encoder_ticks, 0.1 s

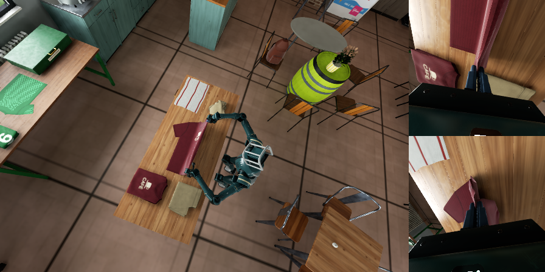R joints 97 45 -83 80 -99 85 -59, 604 -284 976, 35 0 -94, -94 -5 -35, 4. L joints 105 56 -95 87 87 -81 -56, 571 343 975, 35 1 -94, -94 -5 -35, 4. Torso joints 304. Base. Camera 549 603 2724, 1 -37 -93, -91 -39 15
3148,2564,1099,2955,924,3017,1379,4,3241,2688,968,3037,3034,1129,1411,4,304,0,0,2048

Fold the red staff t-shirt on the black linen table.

3120,2620,1096,3052,891,2964,1427,1,3243,2742,933,3131,2996,1193,1460,2,304,0,0,2048
